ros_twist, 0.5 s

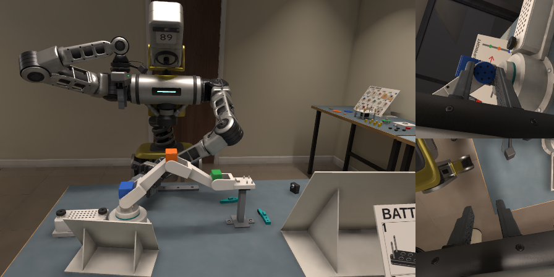R 208 -161 327, 0 0 -100, 100 -6 0, 35. L 451 -114 100, 86 -51 4, 0 -9 -100, 31. Base. Camera 1268 3 513, -95 14 -28, 14 99 4

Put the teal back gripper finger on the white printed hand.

right_twist: {linear: {x: 0.000, y: 0.000, z: 0.000}, angular: {x: 0.00, y: 0.00, z: 0.00}}
right_gripper: {position: 0.035}
left_twist: {linear: {x: -0.027, y: 0.016, z: 0.002}, angular: {x: -0.03, y: 0.00, z: -0.04}}
left_gripper: {position: 0.048}
cmd_vel: {linear: {x: 0.000, y: 0.000}, angular: {z: 0.000}}
